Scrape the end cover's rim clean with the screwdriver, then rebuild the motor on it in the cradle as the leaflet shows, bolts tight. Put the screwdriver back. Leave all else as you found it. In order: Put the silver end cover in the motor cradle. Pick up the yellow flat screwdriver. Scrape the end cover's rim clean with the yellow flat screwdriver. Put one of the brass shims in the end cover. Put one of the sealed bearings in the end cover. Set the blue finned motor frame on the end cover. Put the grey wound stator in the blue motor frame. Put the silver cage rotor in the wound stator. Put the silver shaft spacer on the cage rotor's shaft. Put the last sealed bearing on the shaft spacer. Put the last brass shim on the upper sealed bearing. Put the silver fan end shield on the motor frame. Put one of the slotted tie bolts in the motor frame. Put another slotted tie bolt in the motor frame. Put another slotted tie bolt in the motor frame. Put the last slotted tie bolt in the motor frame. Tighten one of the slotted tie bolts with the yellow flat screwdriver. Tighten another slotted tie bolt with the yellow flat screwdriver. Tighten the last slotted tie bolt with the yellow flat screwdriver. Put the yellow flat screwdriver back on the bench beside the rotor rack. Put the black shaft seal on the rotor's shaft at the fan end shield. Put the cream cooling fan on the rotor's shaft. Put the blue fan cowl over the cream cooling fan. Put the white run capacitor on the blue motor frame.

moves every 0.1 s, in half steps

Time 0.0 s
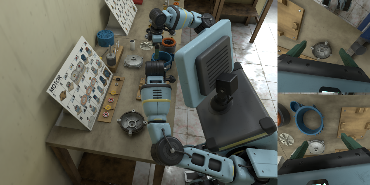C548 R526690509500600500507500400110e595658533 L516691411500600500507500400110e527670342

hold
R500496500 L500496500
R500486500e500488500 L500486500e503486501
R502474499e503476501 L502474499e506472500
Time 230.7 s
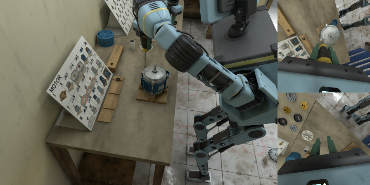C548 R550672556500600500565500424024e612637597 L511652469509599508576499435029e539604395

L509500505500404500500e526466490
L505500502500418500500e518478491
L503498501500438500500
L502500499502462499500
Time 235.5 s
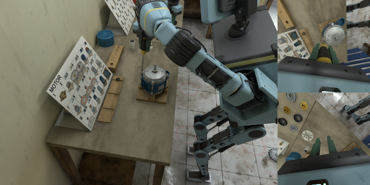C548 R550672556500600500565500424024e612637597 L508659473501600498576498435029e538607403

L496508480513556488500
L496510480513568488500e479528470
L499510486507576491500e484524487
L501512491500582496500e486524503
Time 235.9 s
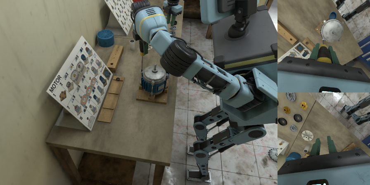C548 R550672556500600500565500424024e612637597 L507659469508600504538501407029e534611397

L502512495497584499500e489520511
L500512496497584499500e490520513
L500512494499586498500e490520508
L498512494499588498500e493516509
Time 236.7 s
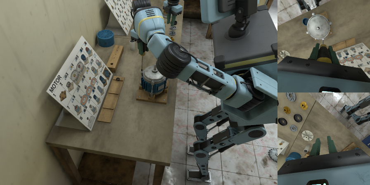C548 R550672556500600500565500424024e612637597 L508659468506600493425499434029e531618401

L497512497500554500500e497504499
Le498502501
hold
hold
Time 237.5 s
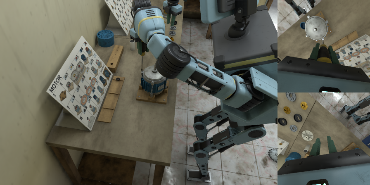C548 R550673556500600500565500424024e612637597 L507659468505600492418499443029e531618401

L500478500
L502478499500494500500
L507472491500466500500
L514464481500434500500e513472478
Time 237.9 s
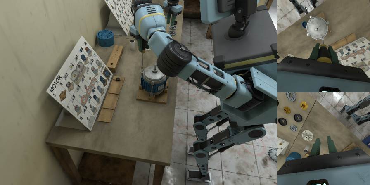C548 R550672556500600500565500424024e612637597 L508653467506600493425499434029e533615401

L524468464500414500500e514468454
L536478455500404500500e514470434
L547488462502398499500e518470432
L555496476501398497500e524468443
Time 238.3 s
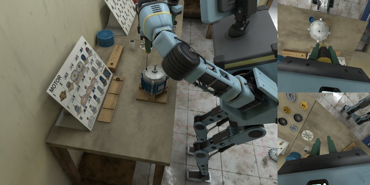C548 R550672556500600500565500424024e612636597 L515648459509600499486500401029e536608388

L560506500499398498500e525468466
L560510521499398498500e527464487
L554514532500402500500e528464500
L546514533500412500500e525468509
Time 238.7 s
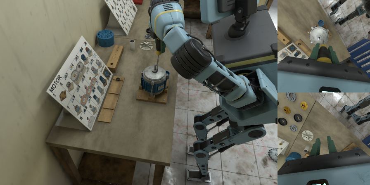C548 R550672556500600500565500424024e612637597 L528650461508600505558499419029e543600384

L533512528502430499500e510486509
L523508521502450499500e494506507
L511506511500474500500e491510504
L501502504500492500500
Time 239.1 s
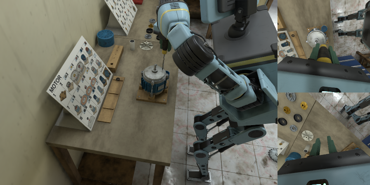C548 R550673556500600500565500424024e612637597 L533653466505600508585500447029e543600385

hold
hold
hold
L513504495500482500500e496506491
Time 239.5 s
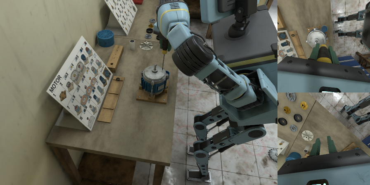C548 R550673556500600500565500424024e612636597 L534653466505600508586500449029e543600385

L527510491500462500500e500502485
L529516493500452500500
L525522492500452500500
L514526497500470500500
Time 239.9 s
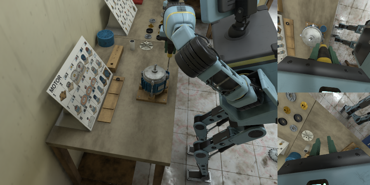C548 R550672556500600500565500424024e612636597 L540657464502600510598500481029e544598382

L504522499500498500500
L504514499500548500500
L506514498500594500500e467542503
L503514497499614498500e464546508
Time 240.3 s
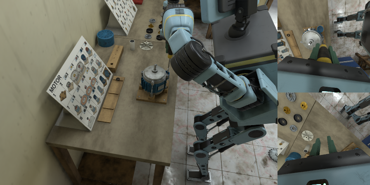C548 R550673556500600500565500424024e612637597 L541657464505600508580500440029e541602382

L502514495499618498500e466546512
L502514495500620500500e467546515
L500514494502620499500e471544518
L498514494501612497500e477536513
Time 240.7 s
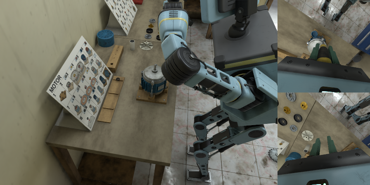C548 R550672556500600500565500424024e612637597 L541657463510600500504499400029e535610386

L499514496502606499500e484526515
L497514497502610499500e484528515
L495514498501616497500e481534518
L495514498501618497500e481536512
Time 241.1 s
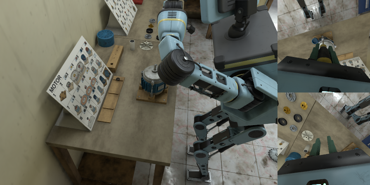C548 R550672556500600500565500424024e612637597 L541657462506599491429498429029e532615390

L495514498503618497500e482536509
L494514500503620497500e483538511
L494514502500620496500e484538513
L495514504500620496500e485538510
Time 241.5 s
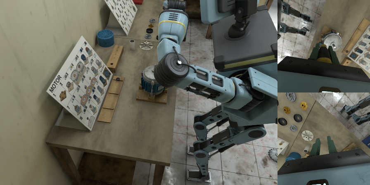C548 R550672556500600500565500424024e612637597 L540658461497599489401498510029e530621393

L495514504500620496500e484540504
L493514505500620496500e486538503
L493514505500620496500e488536503
L496514506499618496500e487540499
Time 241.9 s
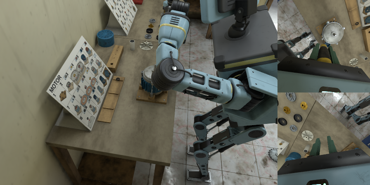C548 R550672556500600500565500424024e612637597 L539658462491599495446499584029e527627394

L499514507499618498500e488538498
L499514509499620498500e490540497
L499514509499620498500e490540496
L501514508499620498500
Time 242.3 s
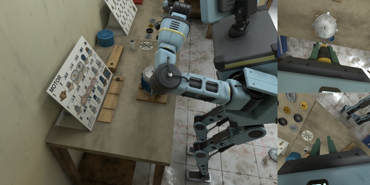C548 R550672556500600500565500424024e612637597 L539658463490599503531501595029e525633394

L503514507499618498500
L503514507499618498500
L505514507501618497500
L504514505501584497500
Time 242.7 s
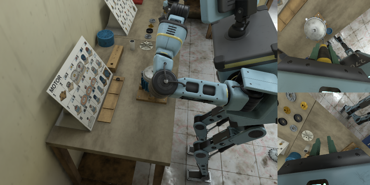C548 R550672556500600500565500424024e612637597 L539658464495600509592501539029e524641395

L501514504501536497500
L499514503501510497500
hold
hold
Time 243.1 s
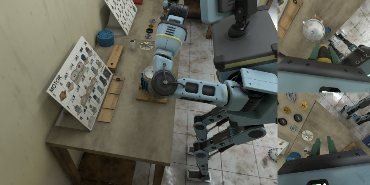C548 R550672556500600500565500424024e612637597 L539658464496600509595501532029e524642395

L501506502e501494491
L501496502502500499500e503482490
L498492501502466499500e508454477
L495492498500418500500e512438476
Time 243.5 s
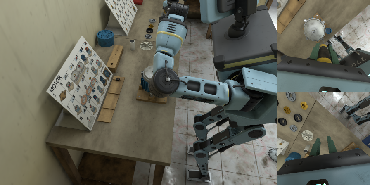C548 R550672556500600500565500424024e612636597 L539657464495600508587500550029e525637393

L496494495500390500500e511452485
L495500493500384500500
L495498493500384500500
L497500493500384500500e513462499
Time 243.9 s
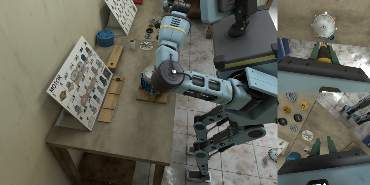C548 R550672556500600500565500424024e612636597 L538657463490600502517500598029e527628391

L500500494500384500500e515458500
L501498493500384500500
L504500494500384500500
L504498494500384500500e513470501
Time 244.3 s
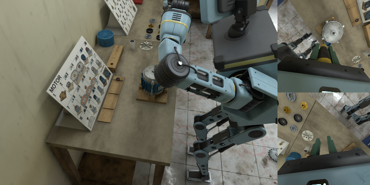C548 R550672556500600500565500424024e612637597 L539657462492599493435500576029e530620391

L505500496500384500500
L507500497500384500500e514470497
L508500499500382500500e515470494
L506500500500382500500e516470491
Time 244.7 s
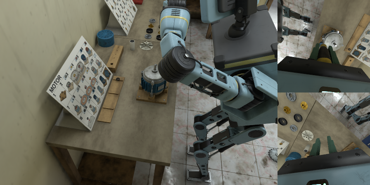C548 R550672556500600500565500424024e612636597 L540657462500599490400500496029e533613391

L504500500500384500500
L505498502500384500500e518472486
L506500504500384500500
L505498507500384500500e522468485
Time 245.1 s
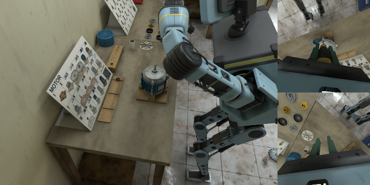C548 R550673556500600500565500424024e612637597 L541657462508599494440500420029e537608389

L503498507501384502500e526464483
L502500506501384502500e527466483
L502500506500384500500
L500498506502384499500e533462487
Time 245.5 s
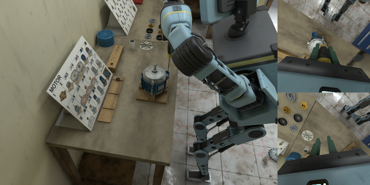C548 R550673556500600500565500424024e612637597 L541656463510599502524500403029e543600386

L497498508500384500500
L496498506500384500500e543456494
L495500504500386500500
L494500502500390500500
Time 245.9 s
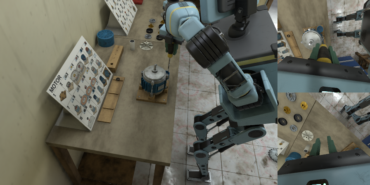C548 R550672556500600500565500424024e612636597 L540656464505599509590500456029e552591384

L496506501500418500500e522482500
L498516501500462500500
L500518500500518500500
L504512499500574500500
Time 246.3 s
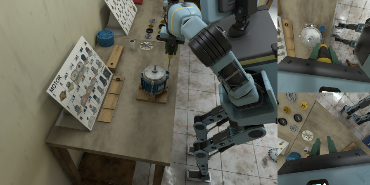C548 R550672556500600500565500424024e612636597 L540658464503600509594500467029e553589384

L503512497500608500500e451546496
L502512495500618500500e452548500
L502512495502618499500e456548503
L500514496502618499500e459548506
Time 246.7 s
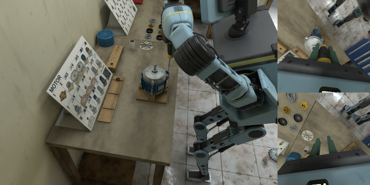C548 R550673556500600500565500424024e612637597 L541658463509600502536499407029e544599385

L500514496502620499500e463546510
L499514496504620499500e468542511
L497514497504620499500e470542510
L497514497503620497500e471542509
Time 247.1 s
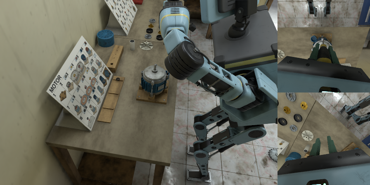C548 R550672556500600500565500424024e612637597 L541658462507599493450498413029e538606388

L495514498503620497500e473542509
L493514499503620497500e475540508
L494514500502620495500e477540507
L494514500502620495500e481536506
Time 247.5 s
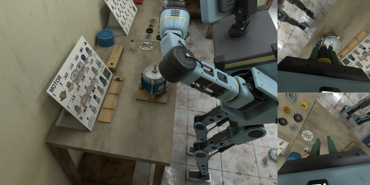C548 R550673556500600500565500424024e612636597 L540658461500599489401498484029e533613391

L494514502500620496500
L494514502500620496500
L495514504500618494500e482540503
L495514504498618494500e486534501
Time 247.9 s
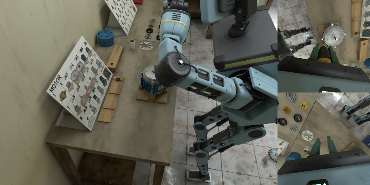C548 R550673556500600500565500424024e612637597 L539658462492599493425499566029e530619391

L496514506499620496500e486536501
L498514505499620496500
L499514507499620498500
L500514506499620498500
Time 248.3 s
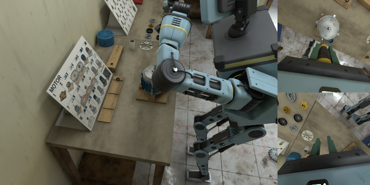C548 R550672556500600500565500424024e612637597 L539658463489599501505500600029e527626391

L500514506499618498500e488540496
L501514508499618498500e490536497
L503514507499620498500e490540502
L504514505500620500500e490544502
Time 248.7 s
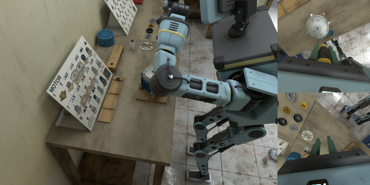C548 R550673556500600500565500424024e612637597 L539658464494600507581501559029e525633391

L503514503502592499500e493536503
L499514503502546499500e496520501
hold
hold
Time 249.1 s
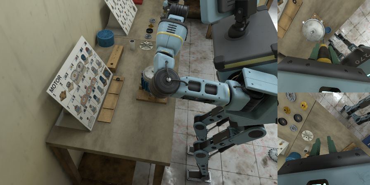C548 R550672556500600500565500424024e612637597 L539658464497600509595500532029e525637392

hold
L499502503
L498492501502492499500e503484492
L496490500502452499500e507470491
L494494496500408500500e508466493
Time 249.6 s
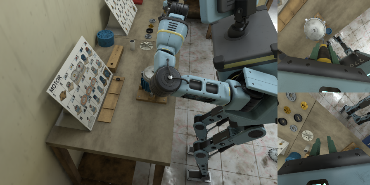C548 R550672556500600500565500424024e612637597 L539657464495600508584500555029e525633391

L496498495500388500500
L495500493500384500500e513460499
L497502493500384500500e513462499
L499498492500382500500e513464499
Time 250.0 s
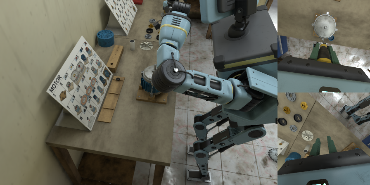C548 R550672556500600500565500424024e612637597 L539657463490599501511500599029e528626390

L501498493500384500500e513466506
L501500493500384500500
L502500495500384500500e514468503
L504498494500384500500
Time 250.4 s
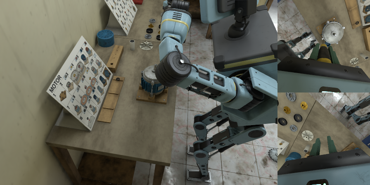C548 R550672556500600500565500424024e612637597 L539657462493599493430500571029e531618391

L507500495500382500500e515468500
L507500497500382500500e516470496
L506500500500384500500e517470495
L506500500500384500500
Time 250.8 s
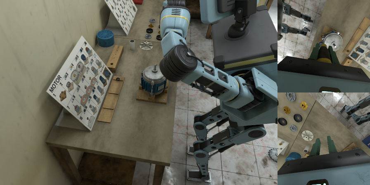C548 R550673556500600500565500424024e612637597 L540657462501599490401500490029e534612391

L505498502502384499500e517472489
L506498504502384499500
L506500504500384500500e521470487
L504500505500384500500
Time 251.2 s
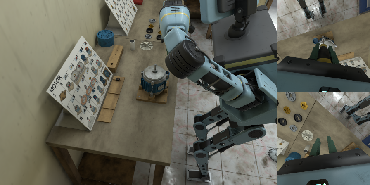C548 R550673556500600500565500424024e612637597 L541657462508599494445500416029e538605388

L505498507500384500500e526466485
L503500507500384500500e531462485
L500500506500384500500e533462487
L499500507500384500500
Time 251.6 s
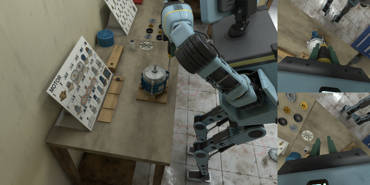C548 R550673556500600500565500424024e612637597 L541657463510599503530500405029e545597386

L496498506500384500500e540460493
L494498507500384500500
L493498505501388502500
L494502502500396500500e525480497
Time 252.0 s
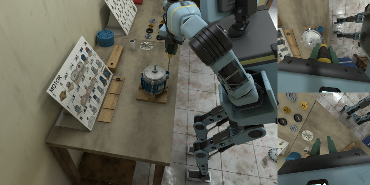C548 R550672556500600500565500424024e612637597 L540657464504600509592500461029e554589385

L496508501500430500500e506496498
L498518501e494506500
L502516499500534500500e475520497
L506514498500588500500e457540494
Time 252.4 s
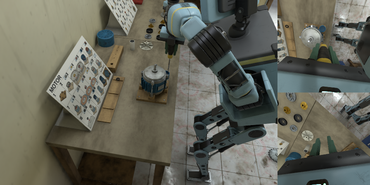C548 R550672556500600500565500424024e612636597 L540658464503600509593501462029e553590384

L505514496499614498500e449550497
L504514494499618498500e451552500
L503514492502618499500e456548503
L501514493502620499500e460546507
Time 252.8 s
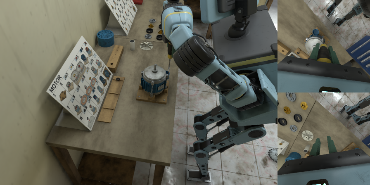C548 R550672556500600500565500424024e612637597 L541658463509600503530500405029e543599385

L500514494501620497500e462546513
L498514494501620497500e467544513
L496514495501620497500e470542512
L496514495501618497500e473540513
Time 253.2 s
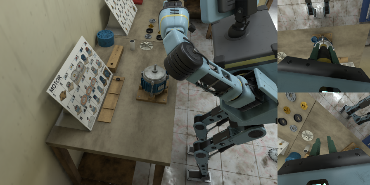C548 R550673556500600500565500424024e612637597 L541658462508599493444499417029e537607388

L495514498501618497500e475540512
L495514498503620497500e478538509
L494514500503620497500e479538506
L494514500503620497500e481536506
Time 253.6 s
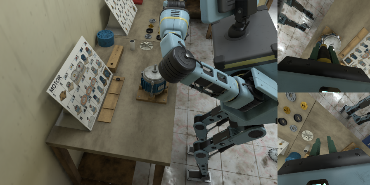C548 R550672556500600500565500424024e612637597 L540658461499599489400498491029e533613391

L493514503500620496500e481538506
L493514505500620496500e481540506
L495514504500620496500e481542501
L495514504499620496500e483540500
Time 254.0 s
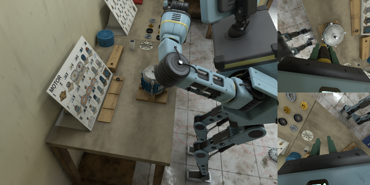C548 R550673556500600500565500424024e612637597 L539658462492599493430499572029e530620392

L496514506499620498500e484540498
L496514506499620498500e485540495
L499514507499618498500e485542495
L499514507499618498500e487542499
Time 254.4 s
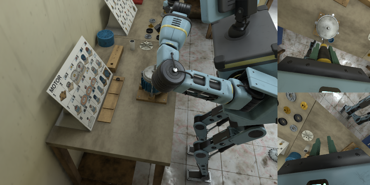C548 R550672556500600500565500424024e612636597 L539658463489599501512500599029e527627391

L500514506499620498500e488540496
L500514506499620498500e488544498
L502514506499618498500e489544500
L504514505502616499500e491544504
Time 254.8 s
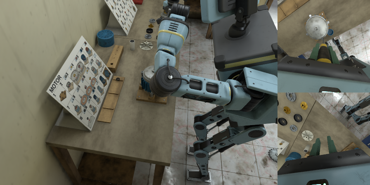C548 R550672556500600500565500424024e612636597 L539658463494600508584501554029e525634391

L503514503502580499500e493532499
L500514504502532499500
hold
hold
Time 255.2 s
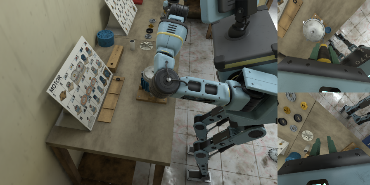C548 R550672556500600500565500424024e612637597 L539658464496600509595501532029e525637392

L499502503502502499500e501496497
L499492503502494499500e503484492
L496492500502452499500e506472489
L494494496500408500500e509466490
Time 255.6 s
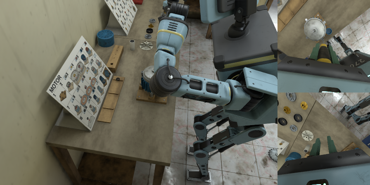C548 R550672556500600500565500424024e612637597 L539657464495600508584500555029e525633391

L496498495500388500500
L496498495500384500500
L497500493500384500500e513462499
L499500492500384500500e514460499
